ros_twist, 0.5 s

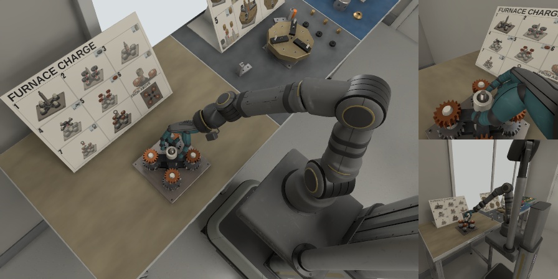R 424 219 116, -22 60 -77, 94 34 0, 28, tips 12 11 104, 12 68 105, 6 36 62. Base. Camera 192 429 912, 21 -36 -91, -73 -68 10

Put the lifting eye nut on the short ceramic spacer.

twist: {linear: {x: -0.002, y: -0.126, z: 0.041}, angular: {x: -0.11, y: -0.03, z: -0.03}}
gripper: {position: 0.028}
thumb: {thumb_x: 0.000, thumb_y: 0.000, thumb_z: 0.000}
index: {index_x: 0.000, index_y: 0.000, index_z: 0.000}
middle: {middle_x: 0.000, middle_y: 0.000, middle_z: 0.000}
cmd_vel: {linear: {x: 0.000, y: 0.000}, angular: {z: 0.000}}
